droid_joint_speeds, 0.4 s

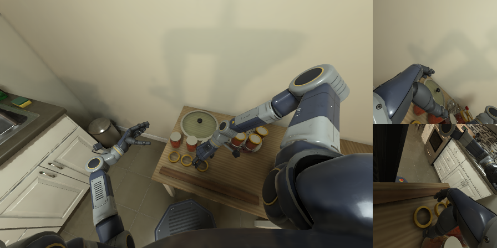R joints 42 93 -147 95 -17 29 61, 333 -169 83, 0 0 -100, -26 97 1, 87, tips 16 -4 124, 24 98 125, 6 98 126, -10 41 66, -22 39 59. L joints 10 2 7 89 86 -68 0, 480 90 235, 4 -100 -7, -100 -4 0, 96, tips 15 12 123, 21 -106 124, 4 -106 126, -12 -107 122, -27 -103 103. Torso joints 689. Base. Camera 106 -18 743, 60 -14 -79, -23 -97 0

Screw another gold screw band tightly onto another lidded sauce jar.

[-0.04, -0.18, 0.01, -0.18, -0.16, 0.10, -0.03, 0.09, 0.000, 0.000, 0.000, 0.000, 0.000, 0.000, 0.000, 0.000, 0.000, 0.000, 0.000, 0.000, 0.000, 0.000, 0.000, 0.00, 0.00, 0.00, 0.02, -0.01, 0.00, 0.02, 0.00, 0.000, 0.000, 0.000, 0.000, 0.000, 0.000, 0.000, 0.000, 0.000, 0.000, 0.000, 0.000, 0.000, 0.000, 0.000, -0.005, 0.000, 0.000, 0.000]
